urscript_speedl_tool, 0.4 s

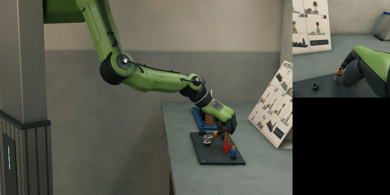R 293 492 1688, 23 91 35, 84 0 -54, 6, tips 16 32 124, 16 63 125, 6 43 74, -10 40 66. Base. Camera 560, 0 22 98, 100 -1 0

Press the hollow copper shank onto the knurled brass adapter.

speedl(in_tool([0.002, 0.000, 0.001, 0.00, 0.00, 0.00]), a=5)
rq_move(252)
set_thumb([0.000, 0.001, 0.000])
set_index([0.000, -0.001, 0.001])
set_middle([0.000, 0.000, 0.000])
set_ring([0.000, 0.000, 0.000])
set_base([0.000, 0.000, 0.000])
